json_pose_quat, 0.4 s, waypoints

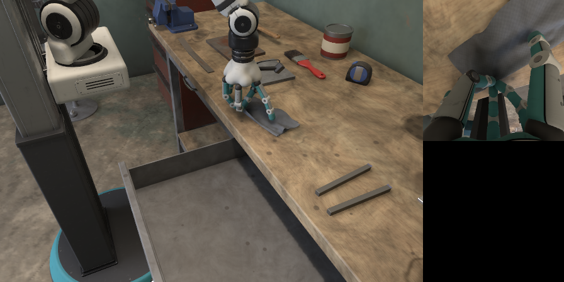R 447 -247 175, 1 -1 -100, -97 -24 0, 1, tips 0 -7 141, 92 -30 144, 6 7 142, -6 7 142, -91 -30 144. Camera 67 -951 702, 29 72 -63, 92 -39 -3
{"arm": {"position": [0.447, -0.247, 0.175], "rotation": [0.002, 0.787, -0.617, 0.005], "gripper": 0.001, "thumb": [0.000, -0.007, 0.141], "index": [0.092, -0.030, 0.144], "middle": [0.006, 0.007, 0.142], "ring": [-0.006, 0.007, 0.142], "little": [-0.091, -0.030, 0.144]}}

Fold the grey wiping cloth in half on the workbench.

{"arm": {"position": [0.452, -0.246, 0.187], "rotation": [-0.014, 0.787, -0.617, -0.020], "gripper": 0.000, "thumb": [0.000, -0.003, 0.138], "index": [0.090, -0.029, 0.145], "middle": [0.002, 0.003, 0.139], "ring": [-0.002, 0.002, 0.139], "little": [-0.089, -0.029, 0.145]}}
